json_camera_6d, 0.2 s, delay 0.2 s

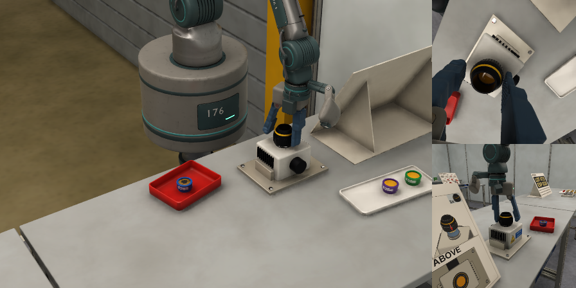R 204 -11 1810, 1 84 54, 81 31 -50, 69. Base. Camera 1082, -1 -84 -54
{"arm": {"position": [0.204, -0.011, 1.810], "rotation": [0.583, -0.442, 0.681, 0.812, 0.308, -0.495], "gripper": 0.069}, "base": [0.000, 0.000, 0.000]}

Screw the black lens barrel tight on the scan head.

{"arm": {"position": [0.208, -0.016, 1.817], "rotation": [0.327, -0.518, 0.790, 0.945, 0.164, -0.284], "gripper": 0.069}, "base": [0.000, 0.000, 0.000]}
